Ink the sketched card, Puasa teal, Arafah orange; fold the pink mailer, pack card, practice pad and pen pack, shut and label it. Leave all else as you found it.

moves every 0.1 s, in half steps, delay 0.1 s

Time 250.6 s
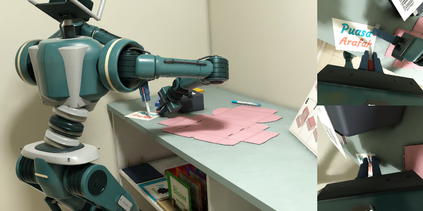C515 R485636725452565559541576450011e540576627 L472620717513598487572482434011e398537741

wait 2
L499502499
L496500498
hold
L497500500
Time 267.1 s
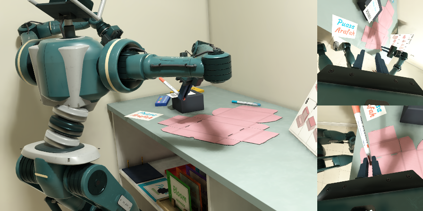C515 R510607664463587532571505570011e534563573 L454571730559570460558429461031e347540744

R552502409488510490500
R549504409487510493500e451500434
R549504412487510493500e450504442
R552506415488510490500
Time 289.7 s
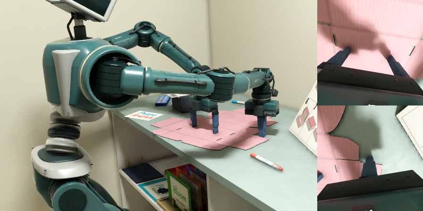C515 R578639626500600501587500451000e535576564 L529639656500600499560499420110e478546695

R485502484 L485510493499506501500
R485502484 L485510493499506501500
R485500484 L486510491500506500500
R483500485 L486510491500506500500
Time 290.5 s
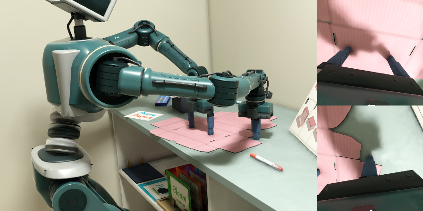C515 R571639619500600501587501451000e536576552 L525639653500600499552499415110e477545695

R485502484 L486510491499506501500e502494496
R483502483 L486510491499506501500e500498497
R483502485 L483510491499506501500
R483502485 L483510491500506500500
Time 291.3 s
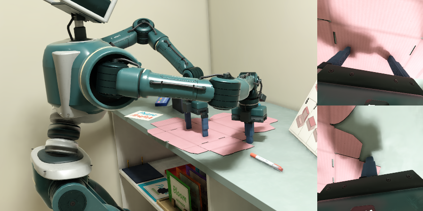C515 R564639613500600501587501451000e535576543 L521639650500600499545499411110e477543695

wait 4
R501502501
hold
hold
R496502496 L493510496499502501500
R492502491 L487510493499504501500
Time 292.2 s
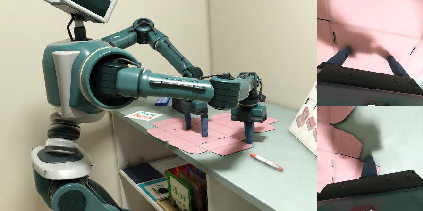C515 R564639612500600501587501451000e535576543 L521639650500600499545499411110e477543695

R488500487 L486510491499506501500
R486500486 L485510490499506501500
R488500487 L486510491500506500500
R486502488 L483510491500506500500
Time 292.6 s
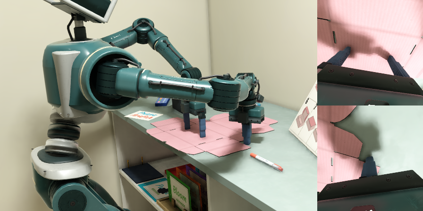C515 R561639610500600501587501451000e534576539 L519639649500600499541499409110e477542695

R486500488 L483512491499508501500
R486500488 L485512493499508501500
R488502487 L485512493499506501500
R488502487 L483512491499506501500
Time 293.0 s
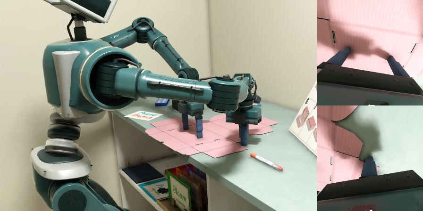C515 R558639607500600501587501451000e534576535 L517639647501600499537499407110e476542695

R486500488 L485512490499506501500
R486500488 L485512490500506503500
hold
R497500497
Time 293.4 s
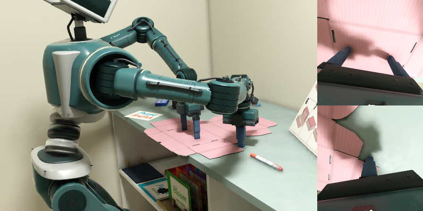C515 R556639605500600501587501451000e533576533 L515639646500600499534499406109e476542695

L493512498499502501500
hold
hold
hold
R501496501e500490500 Le504500496
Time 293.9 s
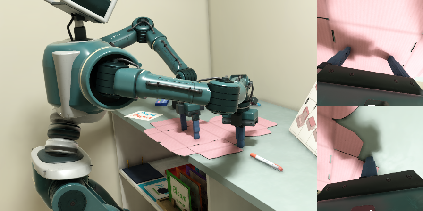C515 R555639605499600501587501451000e533576532 L515639646500600499533499406110e476542695

R501488501e500482500 Le509498495
R501478501e500476500 Le509498495
R500474500e500472500 Le509496495
R500468500e499466499 Le511496495
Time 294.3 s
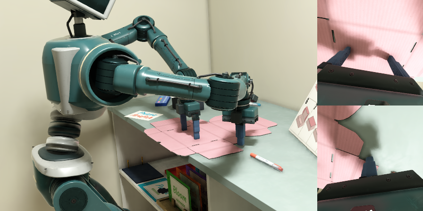C515 R556635605500600501587501451000e533571533 L515639646500600499533499406110e478539693

R500466500e499464499 Le511494495
R500466500e500466500 Le510494493
R500468500e500468500 Le510496493
R500472500e500472500 Le509498495
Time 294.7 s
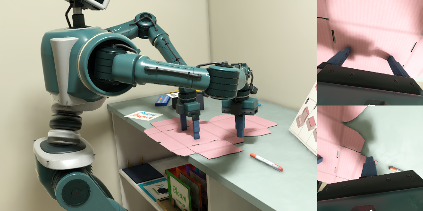C515 R555628605499600501587501451000e533563533 L515639646500600499533499406110e480536692

R501482501e500480500
R503490500e500488500
hold
R500500500
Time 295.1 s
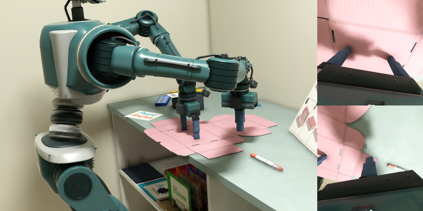C515 R556624605499600501587501451000e533560533 L515639646500600499533499406110e480535692

hold
hold
R492502497506500497500
R479504495513498493500
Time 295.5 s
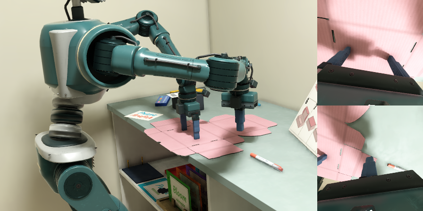C515 R555624604500600502587501451000e532560531 L515639646500600499533499406110e480535691

R466506491519496491500
R459506489526496489500
R455506488527496488500
R455504488527496488500
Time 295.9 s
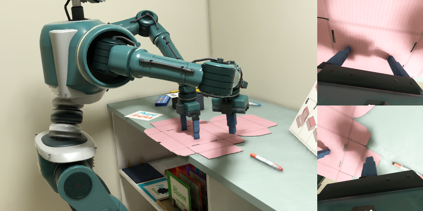C515 R546625602509598519588501453000e526562518 L515639646500600499533499406110e480535692

R456502486527496488500
R458502485527496488500
R455504485527496488500
R454504486527496488500
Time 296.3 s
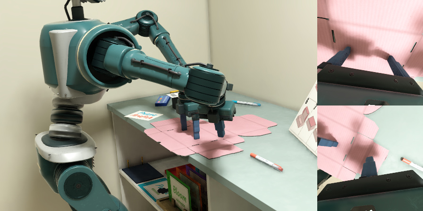C515 R536626599517590539590502456000e517561504 L515639646500600499533499406110e480535692

R452506485527496488500
R452508482527496488500
R451510478527496488500
R451510475527496488500
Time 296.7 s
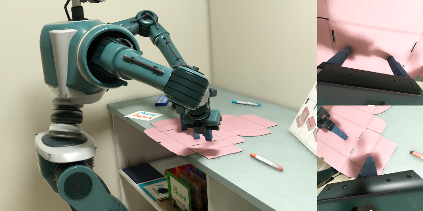C515 R525627594524578558591502459000e505559492 L515639646500600499533499406110e480535692

R457510478523498489500
R462510481519498491500
R466508482519496491500
R469508482517496492500
